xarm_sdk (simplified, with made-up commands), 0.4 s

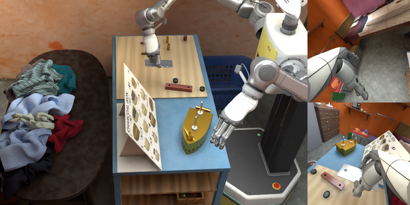R 606 -90 186, -30 1 -95, 7 100 -1, 28, tips 15 20 123, 17 79 124, 7 48 68, -11 46 60. L 460 603 467, 0 0 -100, -77 -64 0, 104, tips 9 10 133, 25 -112 135, 7 -113 135, -11 -113 131. Base. Camera 797 1433 1446, -8 -70 -71, -100 8 3
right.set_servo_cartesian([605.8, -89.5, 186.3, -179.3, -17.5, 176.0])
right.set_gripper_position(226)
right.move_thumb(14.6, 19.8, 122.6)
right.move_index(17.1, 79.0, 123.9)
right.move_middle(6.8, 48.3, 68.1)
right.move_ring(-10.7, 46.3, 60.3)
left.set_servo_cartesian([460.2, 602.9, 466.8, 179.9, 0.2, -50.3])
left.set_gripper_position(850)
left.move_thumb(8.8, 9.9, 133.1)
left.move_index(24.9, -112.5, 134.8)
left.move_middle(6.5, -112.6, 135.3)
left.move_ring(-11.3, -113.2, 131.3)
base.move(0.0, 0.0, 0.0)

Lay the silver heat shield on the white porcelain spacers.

right.set_servo_cartesian([555.1, 8.2, 186.9, -179.5, -18.0, 198.3])
right.set_gripper_position(101)
right.move_thumb(15.6, 38.9, 117.6)
right.move_index(19.3, 60.1, 116.9)
right.move_middle(6.8, 48.3, 68.4)
right.move_ring(-10.7, 46.3, 60.2)
left.set_servo_cartesian([460.2, 603.0, 466.8, 179.9, 0.2, -50.3])
base.move(0.0, -0.1, 0.0)
